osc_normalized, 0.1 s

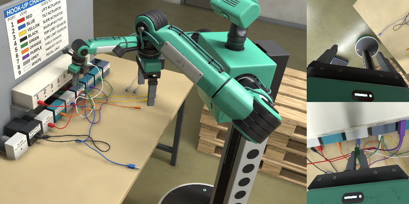R 673 -454 985, 15 -10 -98, -59 -81 -1, 11. L 505 318 1404, 0 0 -100, 0 -100 0, 110. Base. Camera 753 1182 1968, -25 -79 -56, -96 25 8

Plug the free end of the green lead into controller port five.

[0.020, -0.021, -0.005, 0.000, 0.000, 0.000, 1.00, 0.000, 0.000, 0.000, 0.000, 0.000, 0.000, -1.00, 0.000, 0.000, 0.000]
